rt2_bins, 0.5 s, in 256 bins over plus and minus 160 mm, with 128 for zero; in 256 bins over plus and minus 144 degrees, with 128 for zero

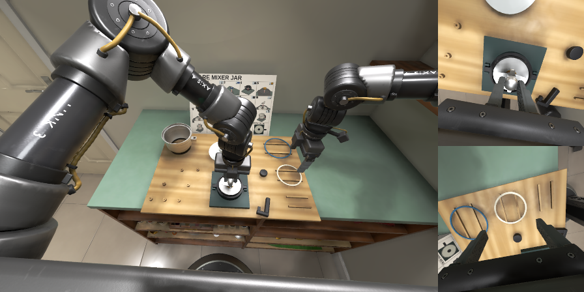R 496 -266 144, 0 0 -100, -100 -1 0, 96. L 418 -23 102, 0 0 -100, -4 -100 0, 25. Base. Camera 128 4 621, 65 3 -76, 5 -100 0

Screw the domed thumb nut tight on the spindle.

0 128 128 128 128 128 128 32 128 128 128 128 128 134 163 128 128 128
